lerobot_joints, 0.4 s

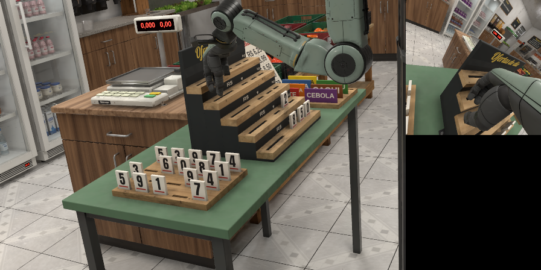R joints 13 -9 127 -28 -89 40, 447 -173 1011, 2 -4 -100, 50 -87 4, 28, tips 19 33 149, 31 79 150, 8 80 150, -13 48 80. Torso joints 800. Base. Camera 19 1319 1391, 30 -90 -32, -95 -27 -13
{"j1.pos": 13.4, "j2.pos": -8.8, "j3.pos": 127.3, "j4.pos": -27.6, "j5.pos": -89.4, "j6.pos": 39.9, "grip.pos": 24, "thumb_x.pos": 19.2, "thumb_y.pos": 32.5, "thumb_z.pos": 149.0, "index_x.pos": 30.7, "index_y.pos": 79.5, "index_z.pos": 150.1, "middle_x.pos": 7.8, "middle_y.pos": 79.9, "middle_z.pos": 149.6, "ring_x.pos": -13.3, "ring_y.pos": 48.3, "ring_z.pos": 79.5, "t1.pos": 799.6, "forward.pos": 0.0, "left.pos": 0.0, "turn_left.pos": 0.0}

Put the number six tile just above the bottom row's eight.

{"j1.pos": -1.9, "j2.pos": -0.8, "j3.pos": 115.5, "j4.pos": -38.2, "j5.pos": -101.1, "j6.pos": 64.4, "grip.pos": 24, "thumb_x.pos": 19.4, "thumb_y.pos": 32.4, "thumb_z.pos": 149.0, "index_x.pos": 30.7, "index_y.pos": 79.5, "index_z.pos": 150.1, "middle_x.pos": 7.9, "middle_y.pos": 79.9, "middle_z.pos": 149.5, "ring_x.pos": -13.3, "ring_y.pos": 48.4, "ring_z.pos": 78.9, "t1.pos": 799.6, "forward.pos": 0.0, "left.pos": 0.0, "turn_left.pos": 0.0}
